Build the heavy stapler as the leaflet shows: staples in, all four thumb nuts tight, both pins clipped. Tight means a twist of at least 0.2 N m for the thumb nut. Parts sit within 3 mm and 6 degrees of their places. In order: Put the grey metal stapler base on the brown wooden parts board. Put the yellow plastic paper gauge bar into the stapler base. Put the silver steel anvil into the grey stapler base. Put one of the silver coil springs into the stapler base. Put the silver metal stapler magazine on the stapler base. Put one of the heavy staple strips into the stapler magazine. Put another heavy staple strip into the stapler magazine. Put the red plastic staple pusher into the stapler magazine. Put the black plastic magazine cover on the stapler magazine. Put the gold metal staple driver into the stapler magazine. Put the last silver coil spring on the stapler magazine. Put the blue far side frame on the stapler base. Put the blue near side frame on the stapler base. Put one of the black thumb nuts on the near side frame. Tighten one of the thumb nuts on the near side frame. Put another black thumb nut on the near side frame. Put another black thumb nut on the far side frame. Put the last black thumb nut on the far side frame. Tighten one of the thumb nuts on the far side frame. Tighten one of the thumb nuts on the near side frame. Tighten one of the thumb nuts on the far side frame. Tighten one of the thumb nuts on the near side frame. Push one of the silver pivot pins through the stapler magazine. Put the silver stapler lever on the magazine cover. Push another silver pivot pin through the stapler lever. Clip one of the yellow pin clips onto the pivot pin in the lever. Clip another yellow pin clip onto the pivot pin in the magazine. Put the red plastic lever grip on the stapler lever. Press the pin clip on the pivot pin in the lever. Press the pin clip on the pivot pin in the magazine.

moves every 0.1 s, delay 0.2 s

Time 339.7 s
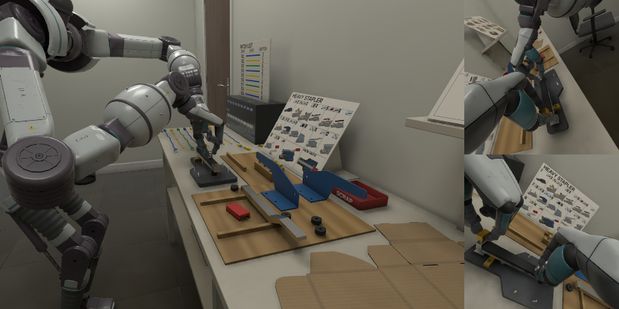C517 R484570499503600501595496532001t522543653i524573654m509556579e408550390 L471568536502600499452502587000t522457653i524427655m509444578e421479662

R500502499 L500506500
L500504500
L500503500
hold
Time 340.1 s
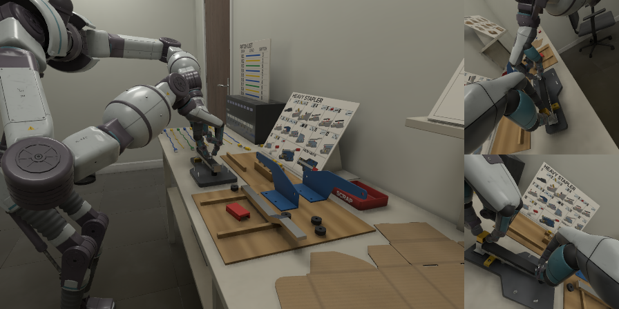C517 R484571499504600501595496532001t521543653i524574655m509556579e408550390 L471570535502600499452502587000t522457653i524427655m509444578e421481661

hold
hold
hold
hold
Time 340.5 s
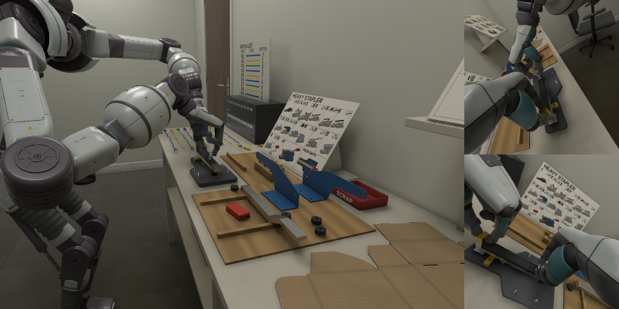C517 R484571498504600501595496532001t521543653i524574655m509556579e408550390 L471571535502600499452502587000t522457653i524427655m509444578e421481661

Lt502490497
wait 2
Rt501505499i501495499 Lt501495499i501506498
Rt500501500i500499500 Lt500499500i500501500
Rt500499500i500501500 Lt500501500i500499500
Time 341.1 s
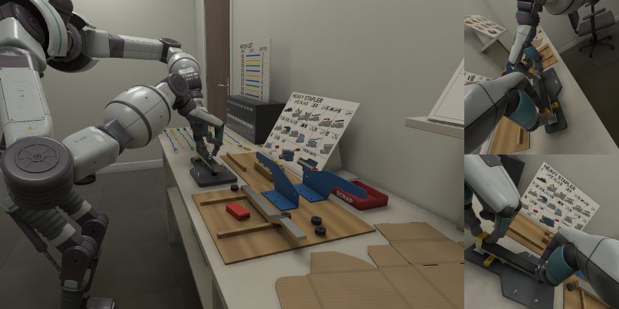C517 R484571498504600501595496532001t521543653i524574655m509556579e408550390 L471571535502600499452502587000t522456653i524427655m509444578e421481661

Lt500501500
Rt500499500i500501500 Lt500501500i500499500
Rt500499500i500501500 Lt500501500
Rt500495500i499505500 Lt500505500i499496500
Rt501492500i499507500m500498504 Lt500508500i499493500m500501506
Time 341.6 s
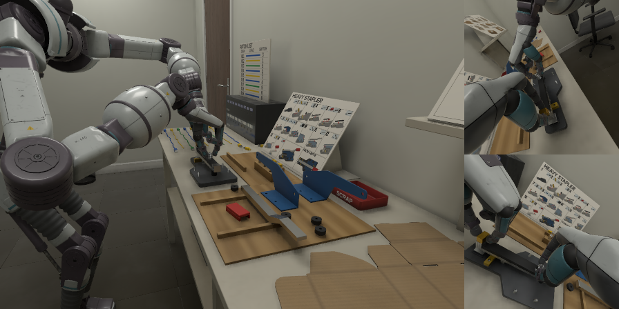C517 R484571498504600501595496532004t521541653i524575655m509556579e408550390 L471571535502600499452502587003t522458653i524425655m509444578e421481661

Rm500499504 Lt500506500m500503506
Rt500496500m500499509 Lm500501506
Rt500499500m500500505 Li500499500m499500508
hold
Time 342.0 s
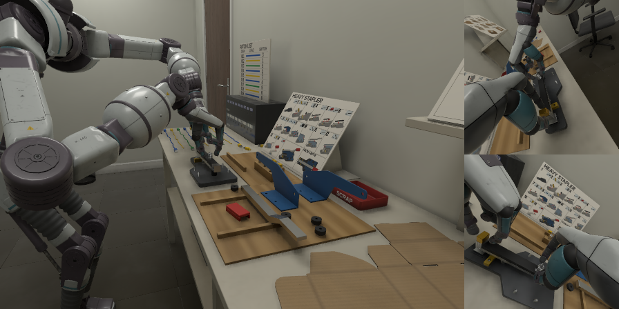C517 R484571498504600501595496532014t522534653i523582655m509555582e408550390 L471571535502600499451502587012t522465653i523419655m509446584e421481661

Rm500500503 Lm500500506
hold
Lm500500502
Rm500500503
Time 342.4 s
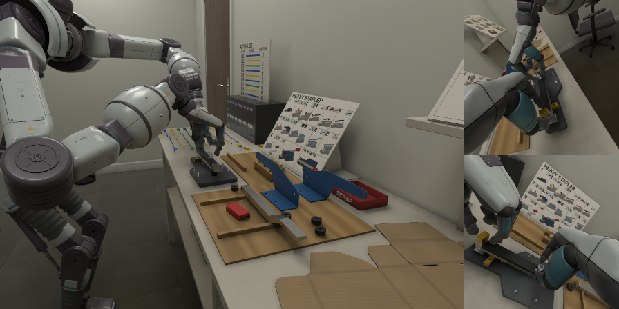C517 R484571498504600501595496532014t521534653i523583655m509554588e408550390 L471571535502600499451502587013t522465653i523418655m509446591e421481661

hold
Rm500500503
R500499500 L500498500
R500498500 L500495501m500500501
R500496500 L499490501
R499494500 L499486501
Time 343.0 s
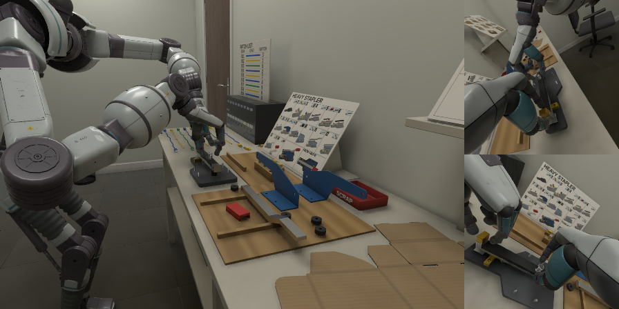C517 R484571498504600501595496532014t521534653i523583655m509554592e408550390 L471571535502600499452502587013t522465653i523418655m508446592e421481661

R500492500 L500483502e497487502
R500491500 L501483504500499500500
R501490500 L504486512500493500500
R500491500 L505492521500486501500
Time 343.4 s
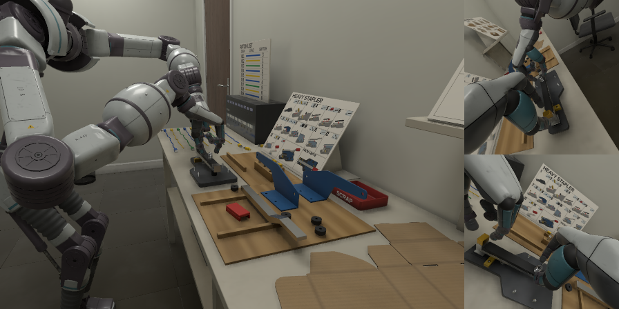C517 R484568498504600501595496532014t521534653i523583655m509554592e408550390 L471565536502600499451502587013t522465653i523418655m508446593e420478662

R501489500 L508493527500482501500
R503489499 L508494529500482500500e481501515
R509489494e508492497 L508495529500482500500
R516487489 L509495528500482500500
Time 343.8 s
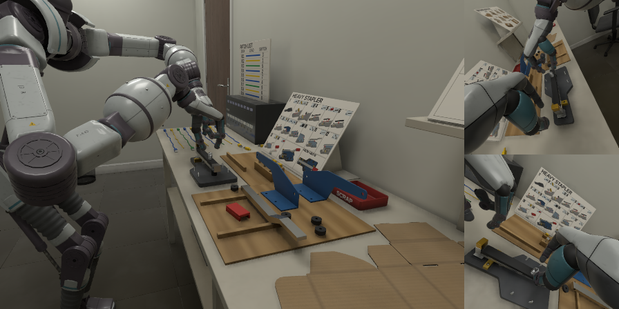C517 R485564498504600501595496532014t521534653i523583655m509554592e410548390 L474561545501600499436502576013t522465653i523418655m508446593e414477667

R521486486 L509495528501482501500
R522488486 L509496528501482501500
R524489486 L509496529501482500500
R523490486 L509496528501482500500
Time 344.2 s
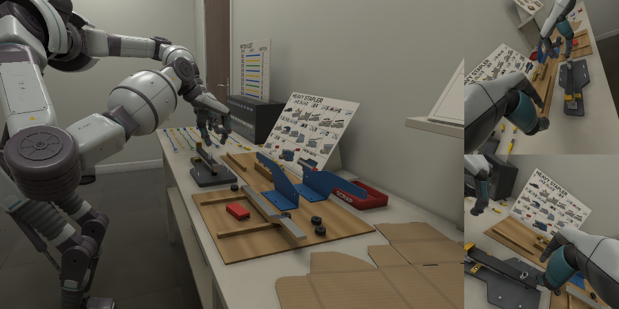C517 R491559494504600501595496532014t521534653i523583655m509554592e413544389 L477559556501600499418501558013t522465653i523418655m508446593e407478673

R523491486 L509495528501482500500e489499507
R522491486 L508495527500482500500
R518493488 L508495527501482500500
R515493490 L507495525501483500500
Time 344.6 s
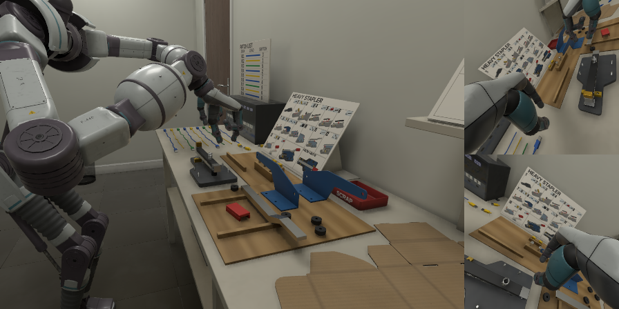C517 R500555488503600501595497532014t521534653i523583655m509554592e415541387 L481557568500600500406501535013t522465653i523418655m508446593e401479676

R510496493 L506495519501487500500
R507497495500500500500 L504497513501492501500
R503499497 L502499506501496500500
L501500502e500496500
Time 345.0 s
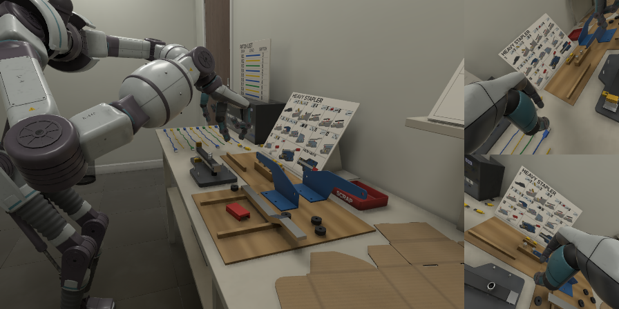C517 R506553484503600501595497532014t521534653i523583655m509554592e417539387 L484555577500600500401500515013t522465653i523418655m508446593e398479678

R500500500 L500500500500500500500
hold
hold
hold
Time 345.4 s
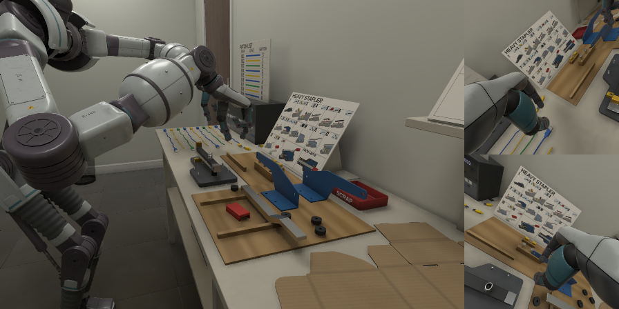C517 R506552484503600501595497532014t521534653i523583655m509554592e416538387 L484555578500600500401500512013t522465653i523418655m508446593e397478678

hold
Rt500499500i500502500m500500501
Rt500490502i500512502m499500509
Rt499474503i500528502m498515539
Rt500465501i502538499m496541556
Rt501466498i503533497m498566549
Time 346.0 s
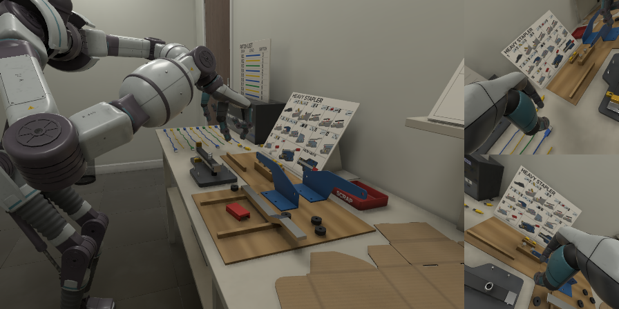C517 R506553484503600501595497532017t521532653i523586656m509554595e416538387 L484555578500600500401500513013t522465653i523418655m508446593e398478678

Rt501475495i507521496m499558524
Rt500486497m500535507
Rm500518500
hold
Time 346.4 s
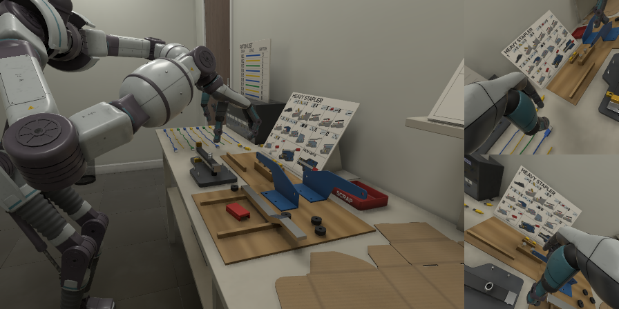C517 R506553484503600501595497532106t522493654i526626654m505612654e416538387 L484555578500600500401500513013t522465653i523418655m508446593e398478678

hold
hold
hold
hold
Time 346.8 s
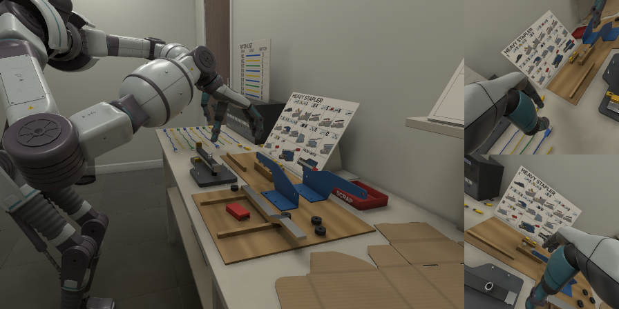C517 R506553484503600501595497532119t521487652i530630653m505630654e416538387 L484555578500600500401500513013t522465653i523418655m508446593e398478678

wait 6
R501500499t500504501i500498501m500499500
R505500497t500508501i500492501m500496500
R511500494t500511501i500489501m500493500
R521499488t500511500i500488500m500490500
R530499482500500501500t500511500i500490500m500489500
R537498478t500511500i500490500m500489500
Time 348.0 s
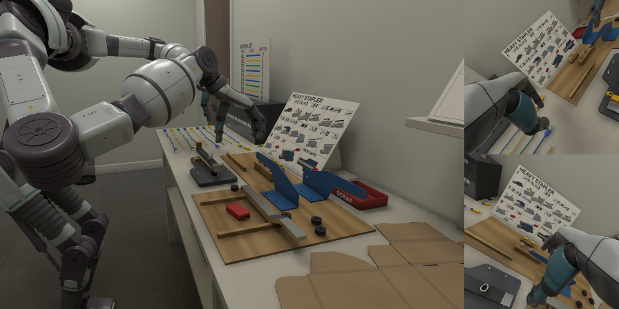C517 R509553482503600501595497532106t521496653i530620655m506625654e417538387 L484555578500600500401500513013t522465653i523418655m508446593e398478678

R539498477t500511500i500489500m500489500
R539498476500500500500t500511500i500489500m500489500
R538498476t500511500i500489500m500489500
R538499477499500500500t500511500i500489500m500489500
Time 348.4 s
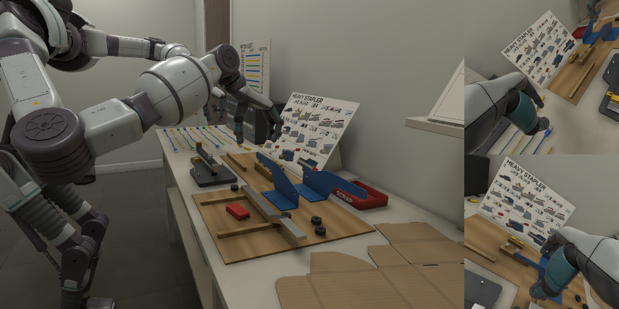C517 R524552473502600501595498532079t521509653i530607655m506611654e420535388 L484555578500600500401500513013t522465653i523418655m508446593e398478678

R539499478t500510500i500489500m500489500
R540499477t500509500i500488500m500488500
R539499477500501500500t500508500i500488500m500488500
R538500478t500509500i500488500m500488500
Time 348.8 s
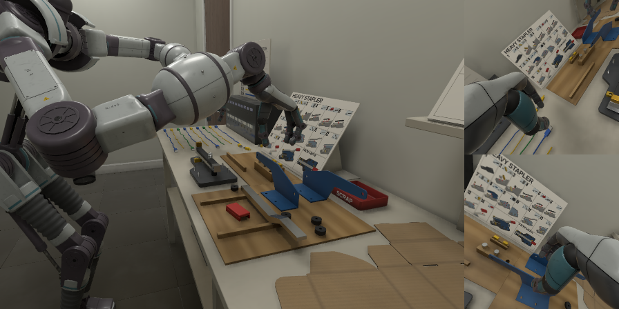C517 R539551463501600500595499533053t521522653i530593655m506597654e426533391 L484555578500600500401500512013t522465653i523418655m508446593e398478678

R536502479499500500500t500509500i500495500m500489500
R530506484t500509500i500495500m500495500
R523509490t500503500i500498500m500495500
R518511493t500503500
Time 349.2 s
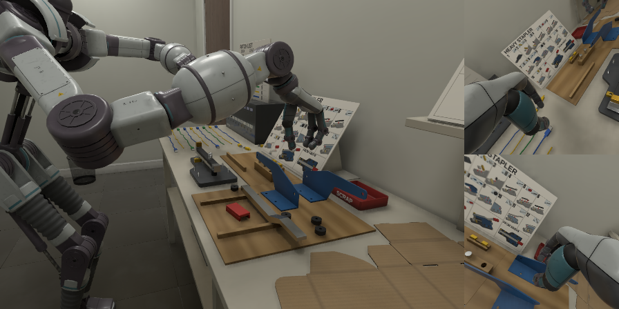C517 R554552454499600500595501533030t521532653i530581655m506583655e432530395 L484555578500600500401500513013t522465653i523418655m508446593e398478678

R517512495t500502499i500497499
R517513495t500501500i500499500
R517513495t500502500i500499500m500499500
R517512495t500505499i500497499m500498499
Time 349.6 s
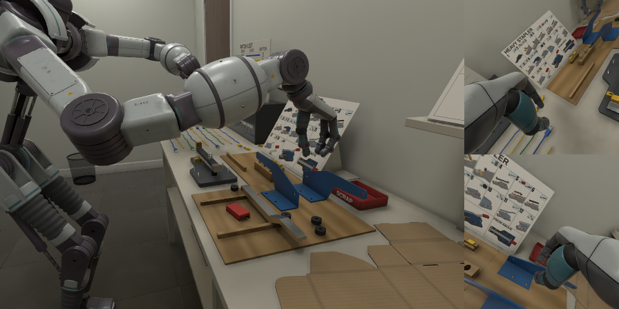C517 R562556452500600500595500533022t522536653i530578654m506580654e436530400 L484555578500600500401500513013t522465653i523418655m508446593e398478678

R516511496t500501500i500501500m500499500
R512509496
R508506497m500501501
Rm500501500
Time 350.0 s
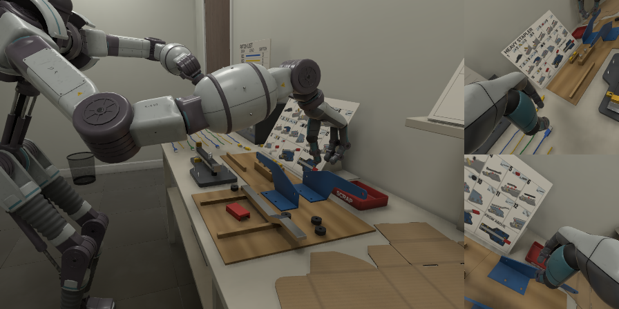C517 R569561449500600500595500532019t522539653i530577654m506578654e440530404 L484555578500600500401500513013t522465653i523418655m508446593e398478678

hold
hold
hold
hold
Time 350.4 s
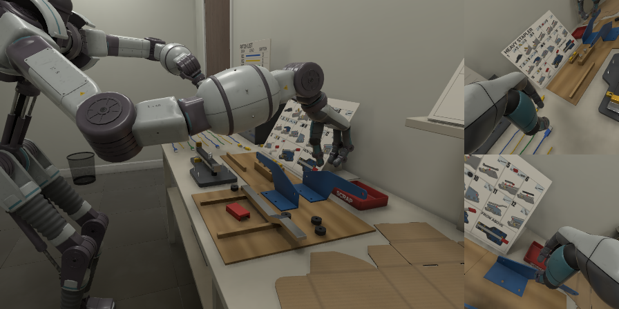C517 R570562449500600500595500532021t521537653i530579655m506579654e441530405 L484555578500600500401500513013t522465653i523418655m508446593e398478678

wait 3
R501502500
R501504500
R501507501
R501509501e500501499
R501511501
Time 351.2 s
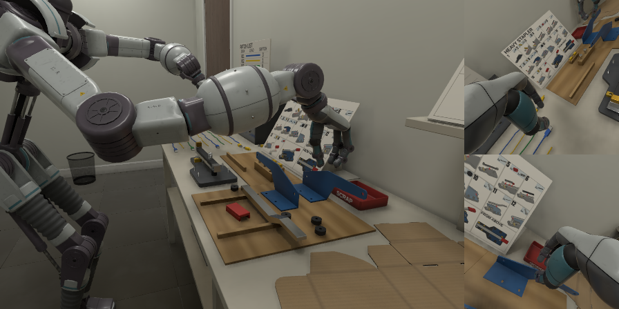C517 R571563449500600500595500532021t521537653i530579655m506579654e441530405 L484555578500600500401500513013t522465653i523418655m508446593e398478678

R501512500
R501510500
R500510500
R500509500
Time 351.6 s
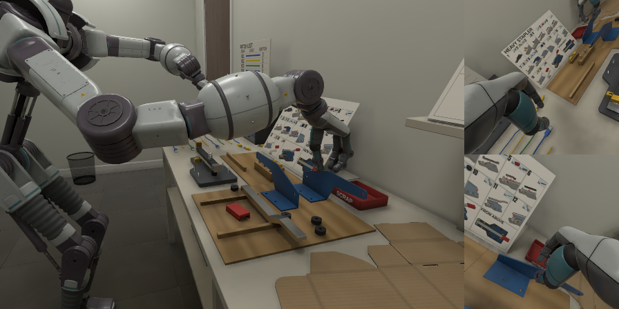C517 R571567449500600500595500532021t521537653i530579655m506579654e440531405 L484555578500600500401500513013t522465653i523418655m508446593e398478678

R500508500
R500506500
R500503500
R500501500
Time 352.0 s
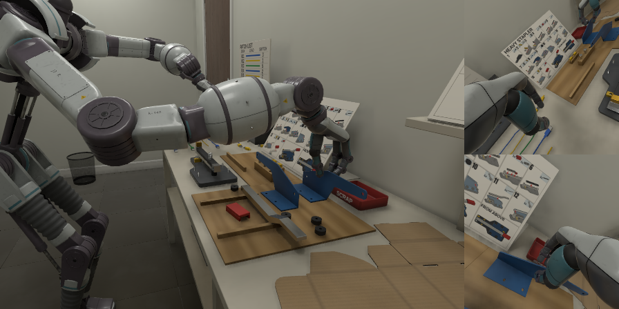C517 R571571449500600500595500532021t521537653i530579655m506579654e440533406 L484555578500600500401500513013t522465653i523418655m508446593e398478678

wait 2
Rt500503500i500497500m500497500
Rt500504500i500495500m500495500
Rt500504500
Rt500504500i500495500m500495500
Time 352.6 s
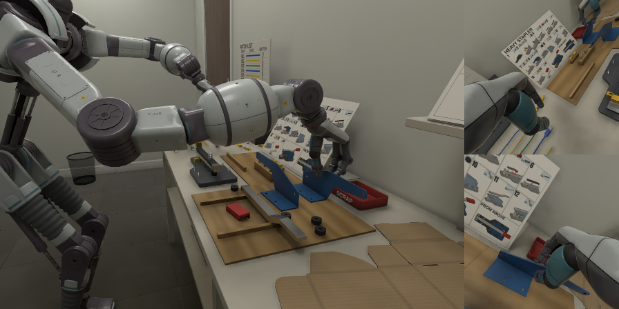C517 R571572449500600500595500532019t521538653i530578655m506578654e440533406 L484555578500600500401500513013t522465653i523418655m508446593e398478678

Rt500504500i500495500m500495500
Ri500495500m500495500
Rt500504500i500495500m500495500
Rt500504500i500495500m500495500
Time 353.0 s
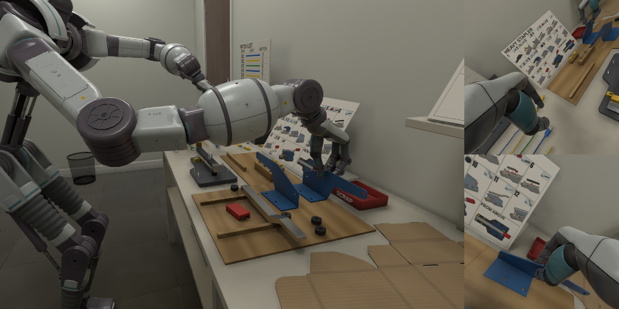C517 R571572449500600500595500532008t522543653i530572655m506572655e440533406 L484555578500600500401500513013t522465653i523418655m508446593e398478678

Rt500504500i500495500m500495500
Rt500504500i500498500m500499500
Rt501510497i500493497m500497498
Rt502522491i499485493m501493496
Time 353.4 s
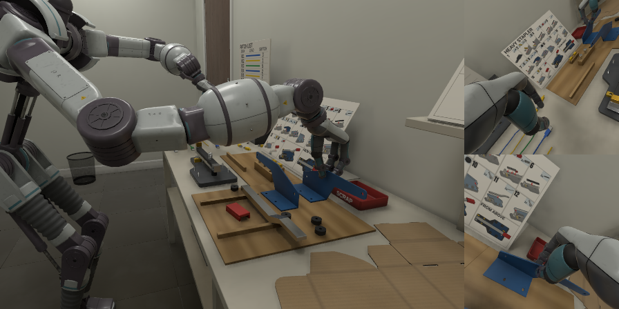C517 R571571449500600500595500532000t522546654i530567655m506567655e440533406 L484555578500600500401500513013t522465653i523418655m508446593e398478678

Rt504531485i499479490m501489494
R500500500t503530486
Ri499479491m501489495
hold
R500498500
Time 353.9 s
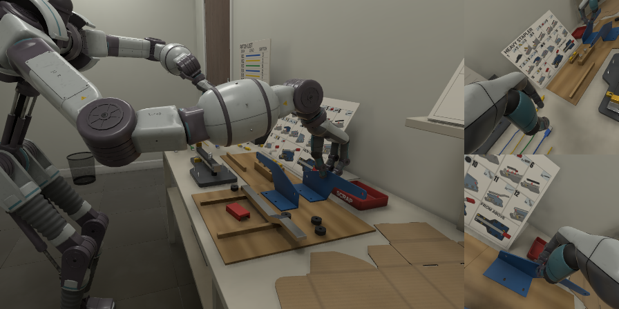C517 R571572449500600500595500532000t522549652i529566654m506566654e440533406 L484555578500600500401500513013t522465653i523418655m508446593e398478678

R500497500t503531486i492484492m500488494
R500494500
R500491500t505532486
R500488500
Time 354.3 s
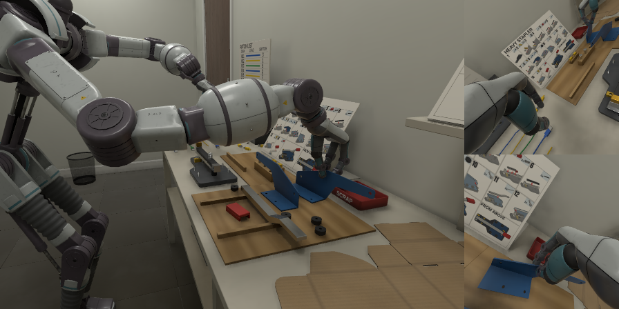C517 R571571449500600500595500532000t521547653i537561653m507567655e440533406 L484555578500600500401500513013t522465653i523418655m508446593e398478678

R500488500t506532486i494483491
R500488499
R500490499
R500492500
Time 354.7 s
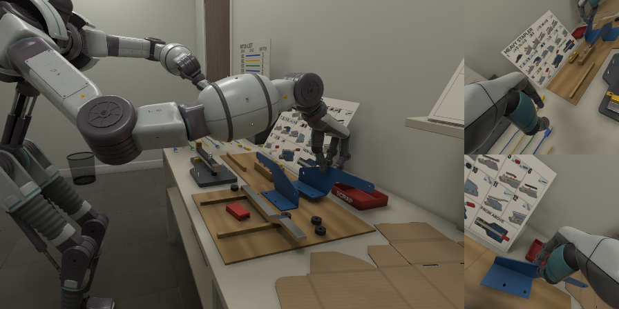C517 R571567449500600500595500532000t521547653i536562654m506567655e440532406 L484555578500600500401500513013t522465653i523418655m508446593e398478678

R500495501t506532486i491483491
hold
Rt507532486
Rt509532486i498482492m501488494
